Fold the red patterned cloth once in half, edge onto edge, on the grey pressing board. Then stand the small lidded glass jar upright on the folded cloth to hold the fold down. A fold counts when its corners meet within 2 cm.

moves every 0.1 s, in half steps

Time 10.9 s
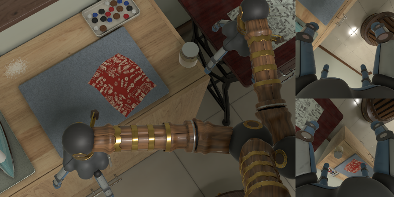C571 R577871419500600500417500444195t500390679i609500679m500609679r391500679e598806317 L463858323500600500583500555195t500610679i610500679m500390679r390500679e568792322

R502498499 L502498499
Le496510491
Le494526474
Le493534463
Le491534460
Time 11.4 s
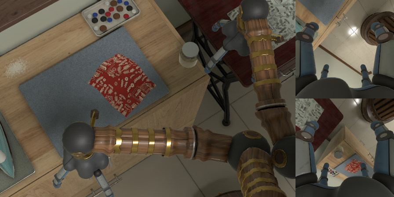C571 R577871419500600500417500444195t500390679i609500679m500609679r391500679e598806317 L463857323500600499583500555195t500610679i610500679m500390679r390500679e567797317

Le489532459
Le487532460
Le485530460
Le485528460
Le483526461
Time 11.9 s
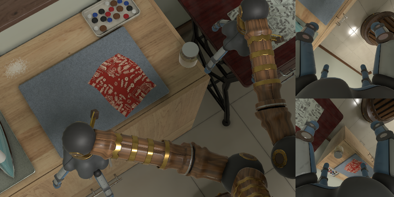C571 R577871419500600500417500444195t500390679i609500679m500609679r391500679e598806317 L463857323500600499583500556195t500610679i610500679m500390679r390500679e565806305

Rt500501500i499500500m500499500r501500500 Lt500499500i499500500m500501500r501500500e483524461
R496500497499506498500t500507500i494500500m500494500r506500500e500498509 L502502504504502500500t500493500i493500500m500507500r507500500e485518469
R488502497498516496500t500512500i488500500m500488500r512500500e493494512 L503506512506504499500t500488500i488500500m500512500r512500500e489510481
R478504500497524495500t500511500i489500500m500489500r511500500 L506508522508504498500t500489500i488500500m500512500r512500500e493504495
R472504502496528493500t500508500i489500500m500489500r511500500 L508512530512506497500t500492500i489500500m500511500r511500500
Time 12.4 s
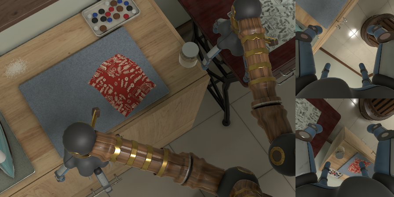C571 R574872419503600498411502454177t500402679i598500679m500598679r402500679e595804318 L464859326501600503584498554177t500599679i598500679m500402679r402500679e562810298

R471504501496532491500t500505500i489500500m500489500r511500500 L507514532512508497500t500495500i489500500m500511500r511500500
R469504500497534490500t500505500i489500500m500489500r511500500 L507514532512508497500t500495500i489500500m500511500r511500500
R469504500496534491500t500506500i489500500m500489500r511500500 L507512532513508498500t500494500i489500500m500511500r511500500
R469504500496532491500t500507500i489500500m500489500r511500500 L508512534513506498500t500493500i489500500m500511500r511500500
R469504500494532492500t500508500i489500500m500489500r511500500e464462535 L510512535512506497500t500492500i489500500m500511500r511500500
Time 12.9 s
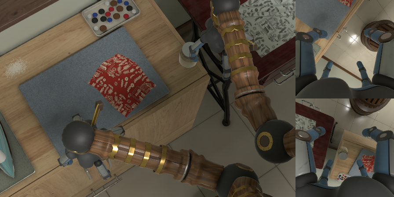C571 R564874419511599491401510487149t500412679i581500679m500581679r419500679e586796324 L465863337505599515588489546149t500588679i581500679m500419679r419500679e562810299

R469504500495534494500t500508500i489500500m500489500r511500500e463460538 L510512535512508497500t500491500i489500500m500512500r512500500
R467504501493534495500t500509500i489500500m500489500r511500500 L509512533512508497500t500491500i488500500m500512500r512500500
R466504499493534495500t500509500i489500500m500489500r511500500 L509512533512508497500t500491500i488500500m500512500r512500500
R467502501493534495500t500509500i488500500m500488500r512500500 L510512535512508497500t500491500i488500500m500512500r512500500
R469502500493532495500t500509500i488500500m500488500r512500500 L512512534512506497500t500491500i488500500m500512500r512500500
